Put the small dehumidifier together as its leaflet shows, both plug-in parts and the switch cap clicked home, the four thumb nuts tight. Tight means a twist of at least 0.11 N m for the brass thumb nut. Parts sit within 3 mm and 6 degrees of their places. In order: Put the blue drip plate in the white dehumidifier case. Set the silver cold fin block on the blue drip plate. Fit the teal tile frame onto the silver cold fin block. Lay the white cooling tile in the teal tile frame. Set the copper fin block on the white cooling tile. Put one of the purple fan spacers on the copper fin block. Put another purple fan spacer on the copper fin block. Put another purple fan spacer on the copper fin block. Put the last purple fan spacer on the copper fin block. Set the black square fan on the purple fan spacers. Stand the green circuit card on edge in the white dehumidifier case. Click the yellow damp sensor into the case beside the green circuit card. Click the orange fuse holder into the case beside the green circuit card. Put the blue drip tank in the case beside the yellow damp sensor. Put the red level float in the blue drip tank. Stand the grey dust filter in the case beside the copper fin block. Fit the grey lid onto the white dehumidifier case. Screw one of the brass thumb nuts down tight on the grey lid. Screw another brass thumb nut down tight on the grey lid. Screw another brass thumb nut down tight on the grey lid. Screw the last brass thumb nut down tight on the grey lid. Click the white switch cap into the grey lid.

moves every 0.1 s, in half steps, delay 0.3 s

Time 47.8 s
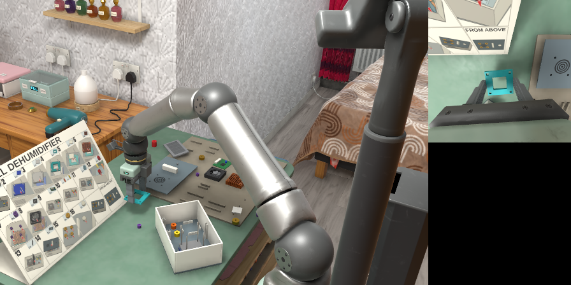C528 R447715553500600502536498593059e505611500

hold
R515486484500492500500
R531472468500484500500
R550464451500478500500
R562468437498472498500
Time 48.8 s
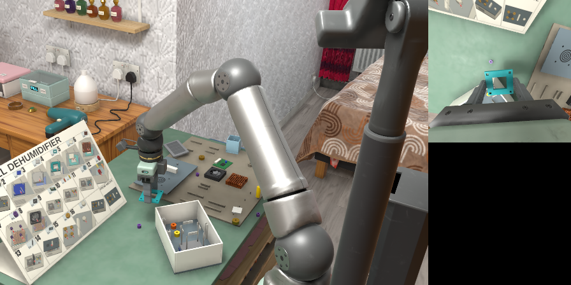C528 R461705538500600502512498599059e517592491

R572490426498470500500e548458453
R567494429498470500500
R564502437498474498500
R545512454498480498500
R527516472500486500500
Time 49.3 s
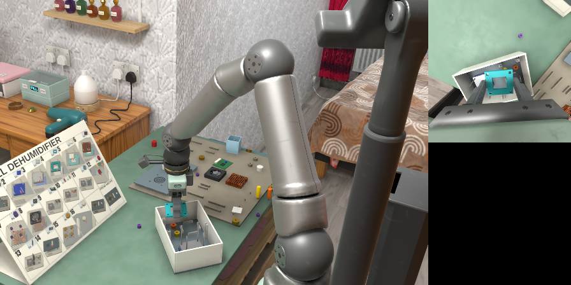C528 R481701517500600502483498598059e531578478

R512514486500492500500
R505510495
R500506500
hold
hold
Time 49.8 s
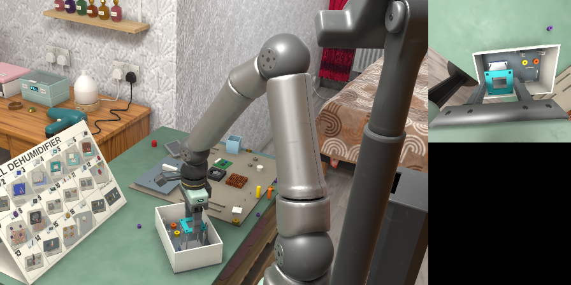C528 R492704505500600502466498594059e536574472

hold
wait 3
R500504500500498500500
R498510500
R498516498
R500520498
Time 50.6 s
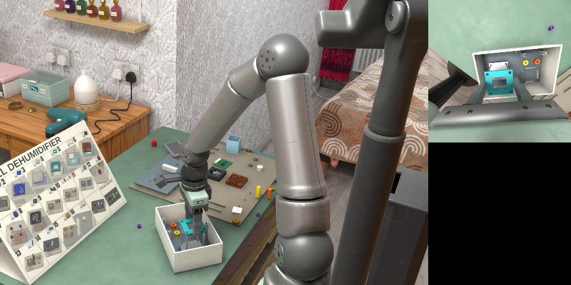C528 R492705505500600501466499594059e536574473

R500530500
R500540500
R500546500
R498544500
R498540500
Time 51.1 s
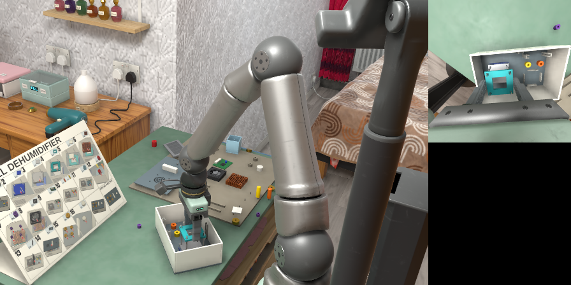C528 R492711505500600501465499594059e533577476

R500532500
R500522500
R500512500
hold
R500502500
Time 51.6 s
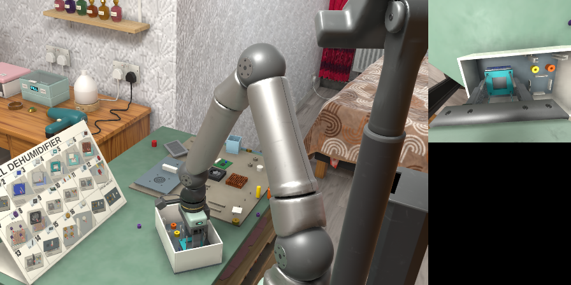C528 R492722505500600501465499594059e527583483

hold
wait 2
R500500500500500500514
R500500500500500500507
hold
hold
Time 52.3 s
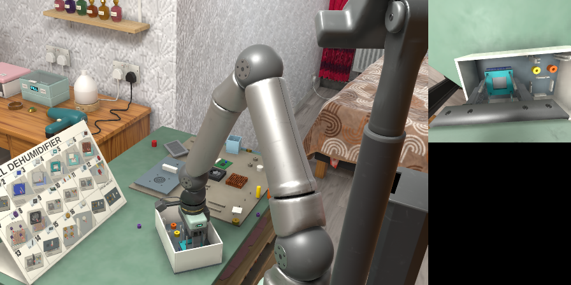C528 R492723505500600501465499594059e526584484

hold
hold
R500480500
R500458500
R502438500500496500500
R503426507500492500480
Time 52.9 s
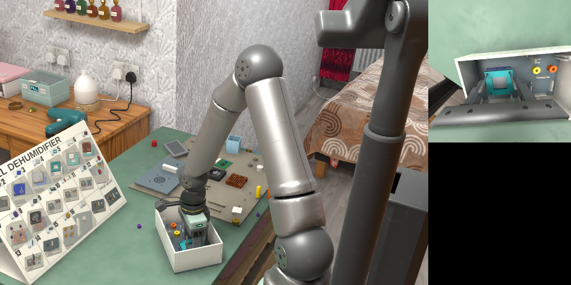C528 R492722505500600501465499594066e526584484

R520432529500480500500
R536448556498466500500
R547474576498460500500
R554494583500460500500
R556506583500460500500
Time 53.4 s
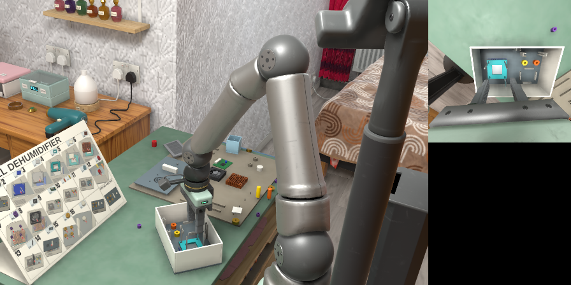C528 R495705509500600502454498589046e536575475

R554510583500460500500
R552512583500460500500
R550514582500460500500
R550516582502460500500
R551520580502462500500
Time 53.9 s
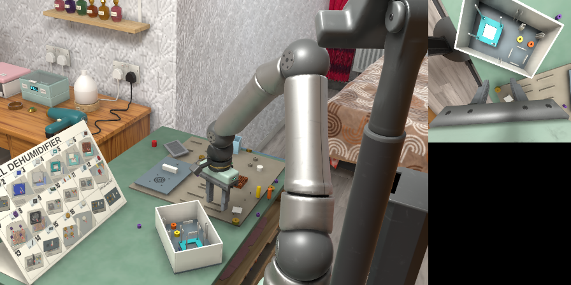C528 R510704532499600500424499565046e549579484

R546528574500464500500
R539534563500466500500e538548546
R524534542502474500500
R511528520502484500500
R503520509502492500500
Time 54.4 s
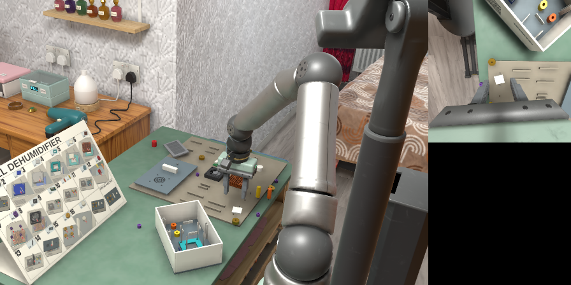C528 R524711553499600500406499533046e560590498

R501512504500496500500
hold
R498502500
hold
hold
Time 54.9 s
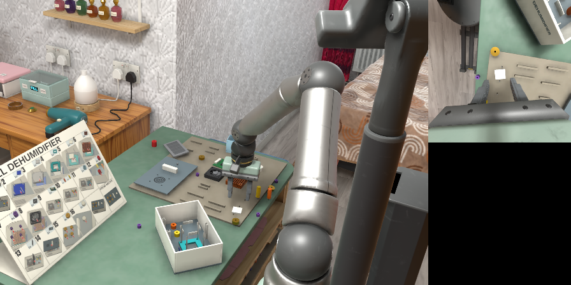C528 R527716558498600500402499521046e564597504

hold
hold
hold
R500500498
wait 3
R498518500
R498538498
R498544498
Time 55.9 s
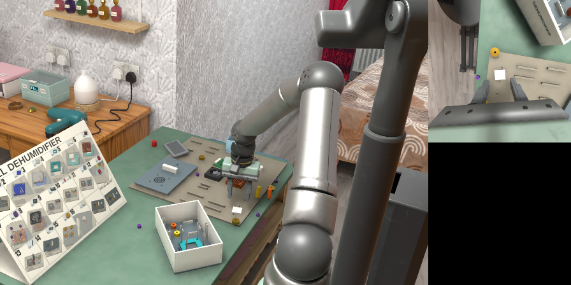C528 R527716557498600500402499522046e564597504

R500538498
R500528500
R500520500
R500514500
R500508500
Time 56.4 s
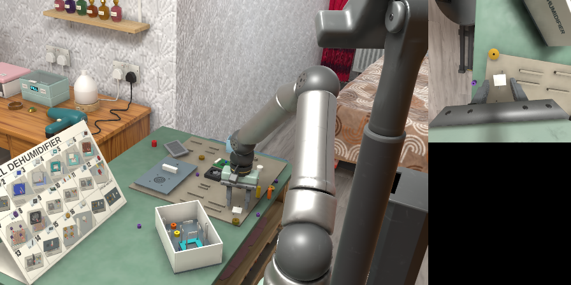C528 R527725557498600500402499522046e563601508

R500504500
hold
hold
R500500500500500500474
hold
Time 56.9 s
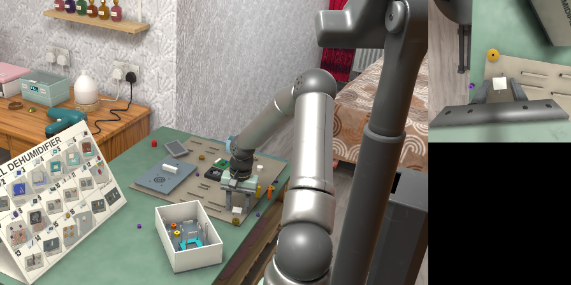C528 R526729557498600500402499522046e562603509

hold
hold
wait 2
R498478500
R498454498
R499434496500506500500
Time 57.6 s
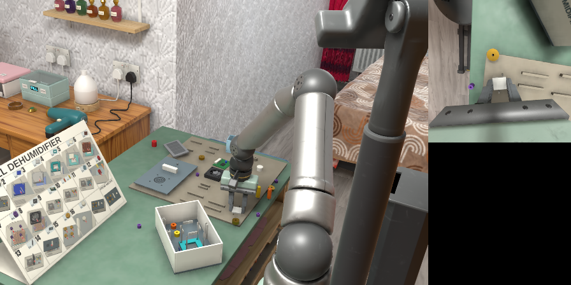C528 R526729557498600500402499522029e562603509

R497428493500512500500
R492440487498514502500
R489462482498514502500
R494484489
R497496495498502500500
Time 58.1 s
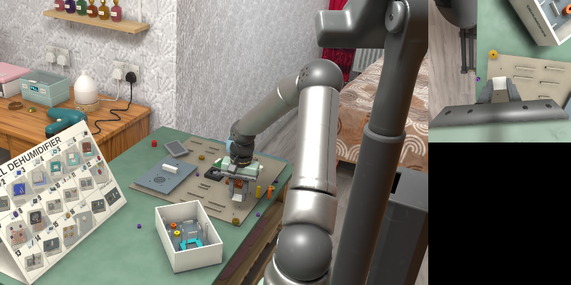C528 R526714556498600500404498527029e563595503

hold
hold
R489490482500510500500
R477478462498520502500
R465472440496530501500
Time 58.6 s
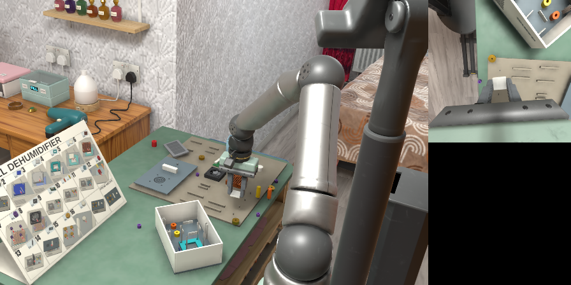C528 R524710554498600499405498532029e562592499

R456474427494536501500
R450476418494538501500
R448478415493540503500
R446480415493540503500
R444484415494540501500
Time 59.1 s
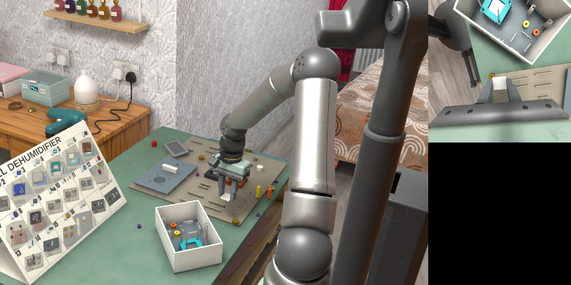C528 R515704540496600497417499555029e557585492

R444488413492540501500
R446496413492540501500
R451520422492540501500
R457546437492536499500
R473566466494524499500
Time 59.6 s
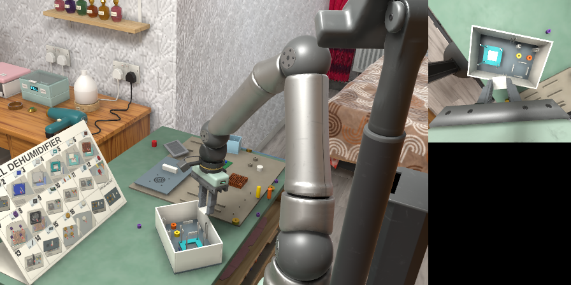C528 R499700516493600493444501583029e548576479

R489576490498512502500
R498562500
R500540500500502500500
R502522498
R502514500
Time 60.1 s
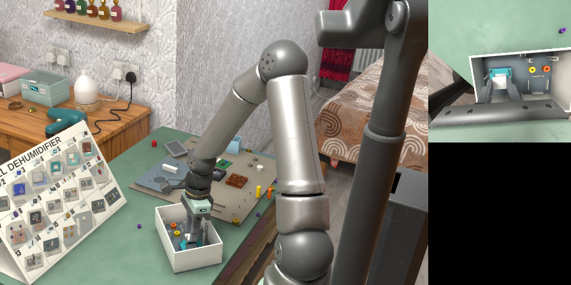C528 R492716505491599490465506593029e538581485

R502506500
hold
hold
hold
hold
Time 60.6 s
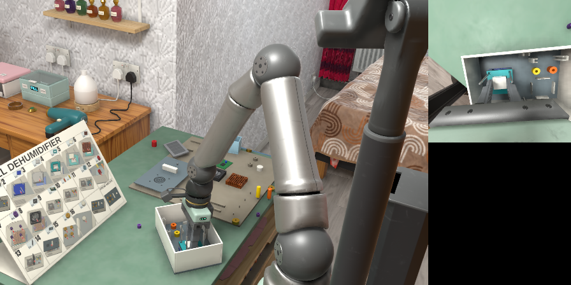C528 R492720505491599490466506594029e535584489

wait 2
R498500500
R498500500502500498500
R498504498
R500506498
R500504502
R499502504
R501504504508500503500
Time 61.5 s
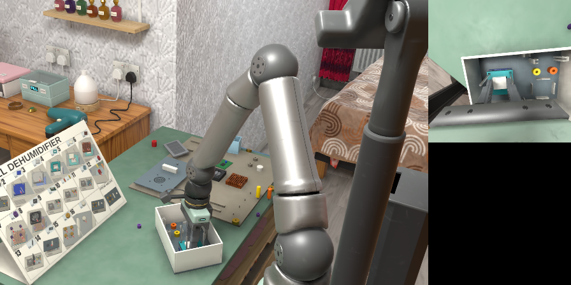C528 R491721505492599491466505594029e534584488

R502504502513500506500
R502502498510500503500
R504500501
R504500501
hold
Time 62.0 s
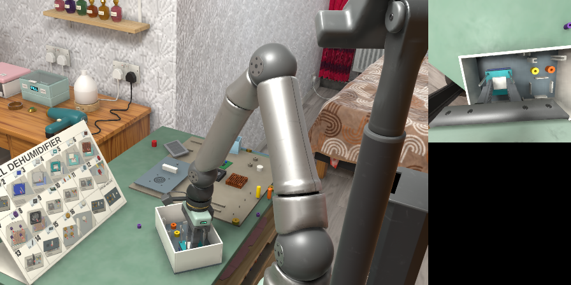C528 R492722505489599497466499594029e533583487

R500500500
hold
R500500500500500502514
R500500500500500502504
R500500500500500500500
hold
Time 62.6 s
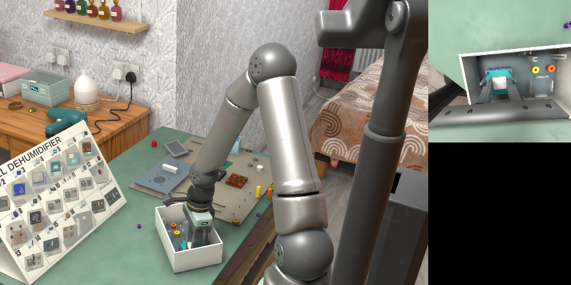C528 R492722505489599497466499594029e533583486

hold
hold
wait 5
R500480500
R500454500
R502428502500498500500
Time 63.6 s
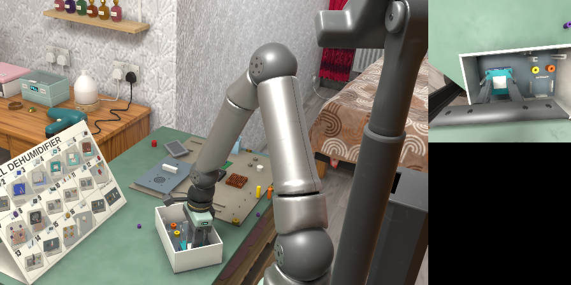C528 R492722505489599497466499594033e533583487

R506416513502492498540
R517430547502486498540
R528456581502482498523
R535484600502478498500
R535502600503478496500e530530555
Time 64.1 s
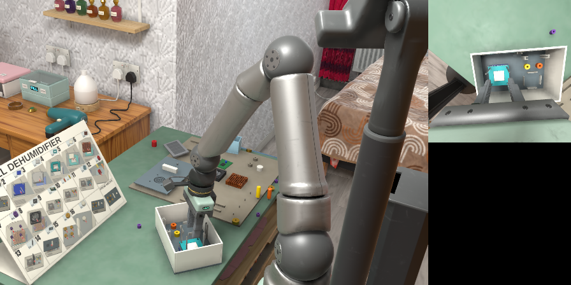C528 R493707506489599498463498593053e540576477

R535512602503478496500e527538563
R537516605502478498500
R537516605504478499500
R537514605505478497500
R535514602503478496500
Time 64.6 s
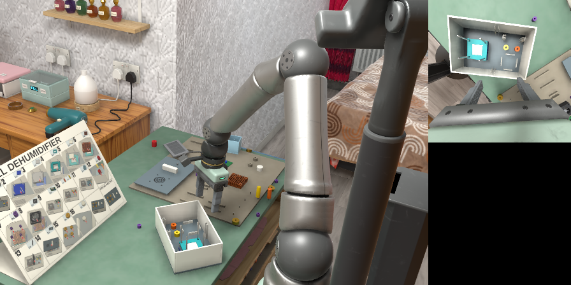C528 R502703532492600498445497584076e549581486

R531514600503478496500
R535514602505478497500
R535514602504480499500
R537514603502480498500
R535514602503478496500
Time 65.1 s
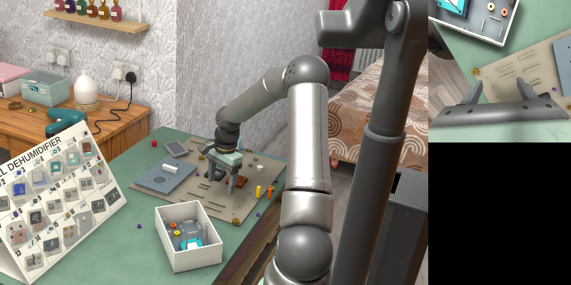C528 R513707560495600499428497570076e555594502

R534516598503478496500
R531518588503480496500
R523520564502486498500
R512518540502490498500
R507514523
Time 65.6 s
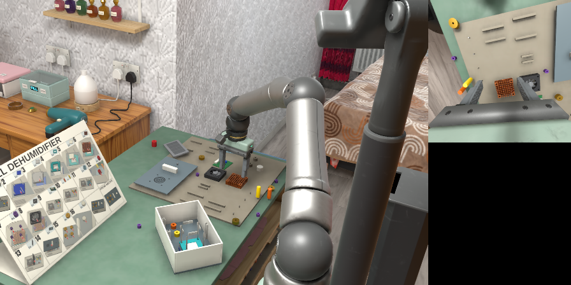C528 R523711588497600499415498553076e558613516

R502512510502498500500
R501506504502498500500
hold
R498500500
hold
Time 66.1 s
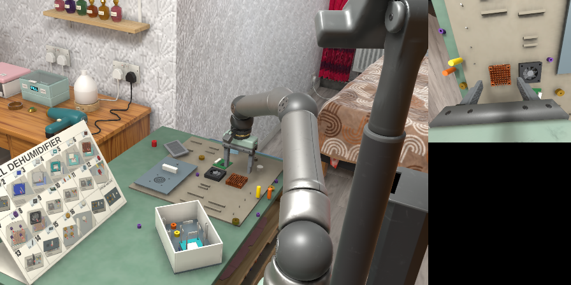C528 R527715599499600500411499546076e556624521

hold
hold
R500518500
R500538500
R500546502
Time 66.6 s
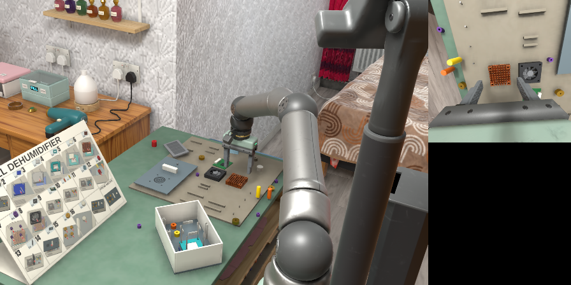C528 R527715599499600501411499545076e556624521

R498542502
R498532502
R500522500
R502512500
R502510500
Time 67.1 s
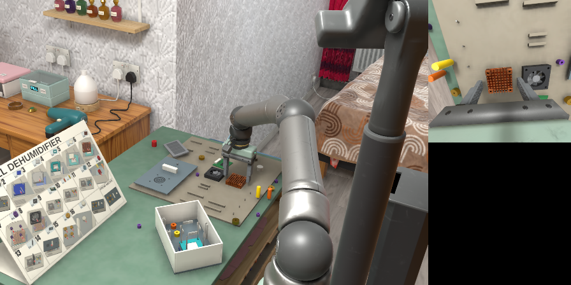C528 R527725599499600501411499545076e556629523

hold
hold
R500500500500500500474
hold
R500500500
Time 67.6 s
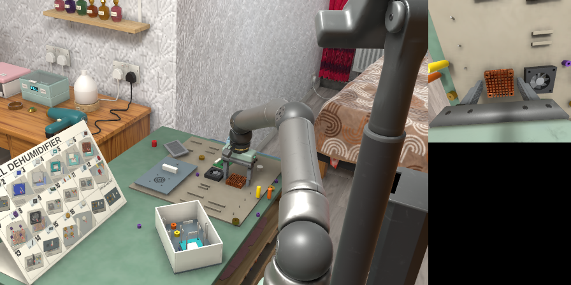C528 R527728599499600501411498545076e556631524

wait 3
R500484500
R500464498
R498444498500502500500
R497434493500506500500
R493440479500508500500
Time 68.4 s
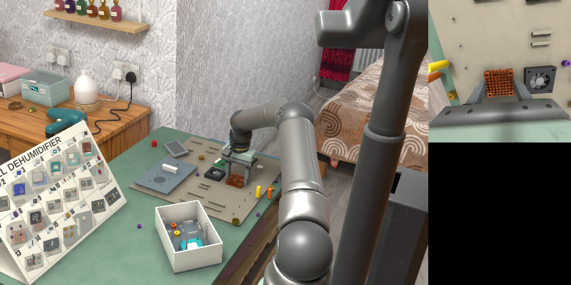C528 R527727599499600501411499545060e556630523

R489452468500510500500
R488470470500510500500e507464483
R491484476498506500500
R498492488
R499496496
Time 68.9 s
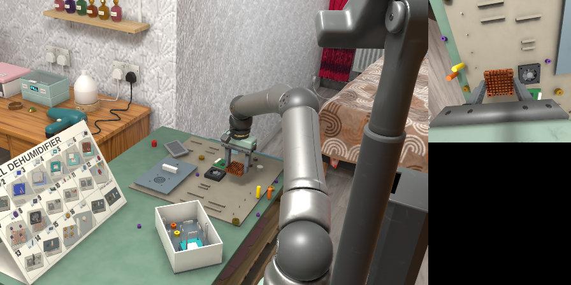C528 R526712595499600501414498550060e556618519

hold
hold
R491490476502506500500
R483484451502512500500
R475482425500516500500
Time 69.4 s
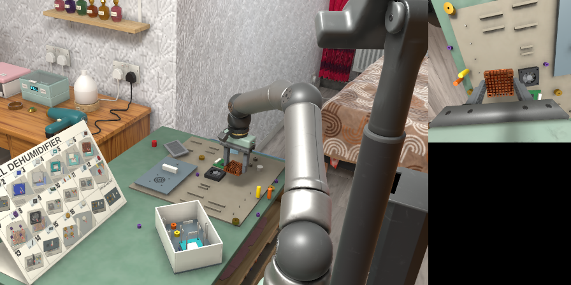C528 R525710592499600500415499553060e557615517

R469486408498520500500
R467486398500520500500
R467488398500520500500
R467488398498522500500
R467488398498522500500
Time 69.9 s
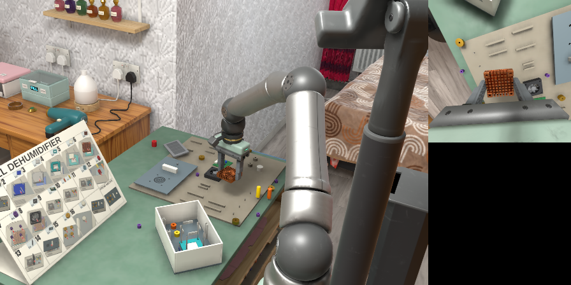C528 R518707574499600502423498564060e556602509

R469488400498520500500
R468490402498520500500
R464488402500522500500
R463488399500522500500
R465488400498520500500
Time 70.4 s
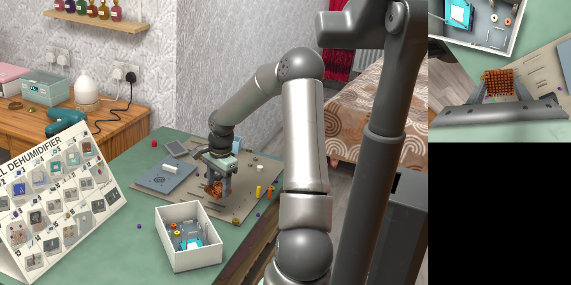C528 R508704546499600502438498578060e549587494

R466490404498520500500
R468494406500520500500
R469498412500518500500
R475504436500514500500
R484508457498510500500
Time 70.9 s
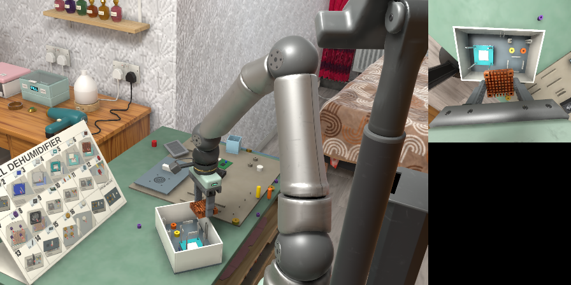C528 R498702519500600502455498590060e542577479

R491510476
R498508490500502500500
hold
hold
hold
